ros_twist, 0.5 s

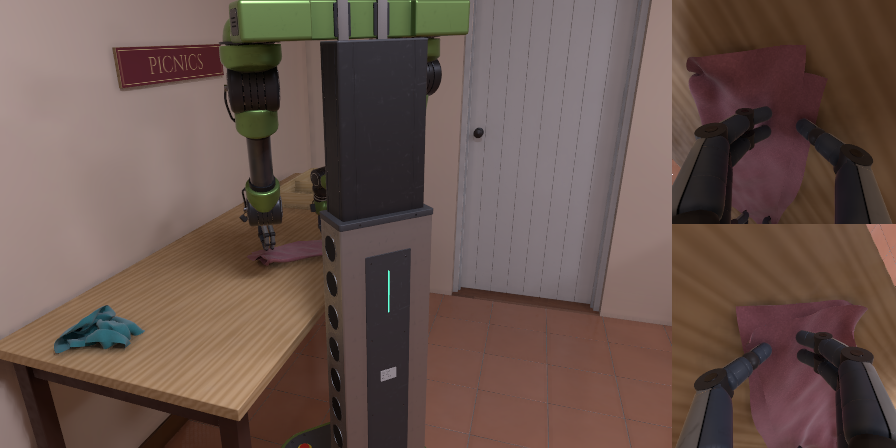R 526 -133 26, -31 0 -95, -95 4 31, 27, tips 0 -22 145, 12 21 146, -12 21 147. L 548 97 27, -31 0 -95, 95 7 -31, 26, tips 0 22 146, 12 -21 147, -12 -21 147. Base. Camera -1133 547 726, 86 -37 -34, -41 -91 -3

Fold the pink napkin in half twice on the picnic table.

right_twist: {linear: {x: 0.000, y: 0.000, z: 0.000}, angular: {x: 0.00, y: 0.00, z: 0.00}}
right_gripper: {position: 0.027}
right_thumb: {thumb_x: 0.000, thumb_y: 0.000, thumb_z: 0.000}
right_index: {index_x: 0.000, index_y: 0.000, index_z: 0.000}
right_middle: {middle_x: 0.000, middle_y: 0.000, middle_z: 0.000}
left_twist: {linear: {x: -0.002, y: 0.000, z: -0.007}, angular: {x: 0.00, y: 0.00, z: 0.00}}
left_gripper: {position: 0.027}
left_thumb: {thumb_x: 0.000, thumb_y: 0.000, thumb_z: 0.000}
left_index: {index_x: 0.000, index_y: 0.000, index_z: 0.000}
left_middle: {middle_x: 0.000, middle_y: 0.000, middle_z: 0.000}
cmd_vel: {linear: {x: 0.000, y: 0.000}, angular: {z: 0.000}}
